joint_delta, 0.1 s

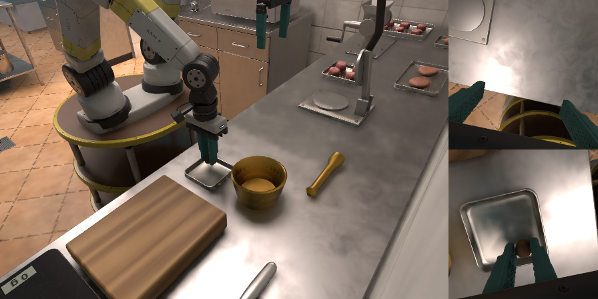R joints 1 28 12 111 -21 45 -65, 556 -101 35, 0 0 -100, -100 -1 0, 22. L joints 1 12 0 87 -9 81 1, 551 217 289, 0 0 -100, 0 -100 0, 110. Camera 1033 -568 578, -53 59 -61, 77 64 -4

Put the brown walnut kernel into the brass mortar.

R506475513480519540484498
